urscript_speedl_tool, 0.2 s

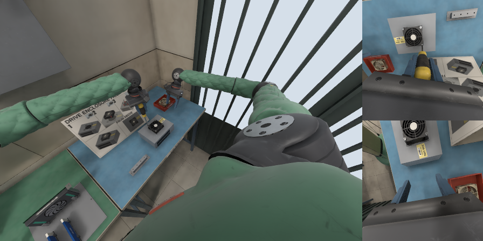R -69 603 650, -26 91 -34, -81 -1 58, 66. L -226 513 497, 1 100 0, -81 1 -59, 29. Base. Head -38 50. Camera 767, 0 77 64, 100 0 0

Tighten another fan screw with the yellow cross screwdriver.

speedl(in_tool([0.000, 0.000, 0.000, 0.00, 0.00, 0.00]), a=5) # right
rq_move(102) # right
speedl(in_tool([-0.001, 0.002, 0.000, 0.00, 0.00, 1.38]), a=5) # left
rq_move(255) # left
set_base([0.000, 0.000, 0.00])
set_head([0.00, 0.00])
